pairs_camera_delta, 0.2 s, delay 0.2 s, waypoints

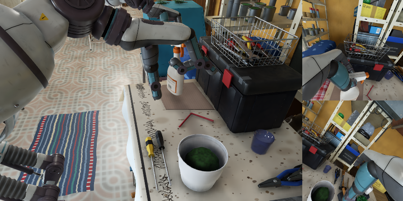R 71 -45 478, 41 75 52, 90 -41 -12, 76, tips 21 -8 153, 22 122 155, 9 54 93. L 111 -272 961, 31 95 2, -87 29 -41, 7, tips 20 -38 153, 24 -75 155, 9 -55 79. Camera 648, 0 -81 -58

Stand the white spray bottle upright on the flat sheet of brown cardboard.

R: position x=-1 y=+0 z=+0 rotation rx=+0.1 ry=-0.5 rz=+0.0 thumb thumb_x=+0 thumb_y=+0 thumb_z=+0 index index_x=+0 index_y=+2 index_z=+0 middle middle_x=+0 middle_y=+0 middle_z=+0 | L: position x=+40 y=+8 z=+7 rotation rx=-0.1 ry=+0.8 rz=-0.3 grip=-7 thumb thumb_x=+6 thumb_y=-26 thumb_z=-9 index index_x=+5 index_y=+28 index_z=-11 middle middle_x=+0 middle_y=+0 middle_z=+0
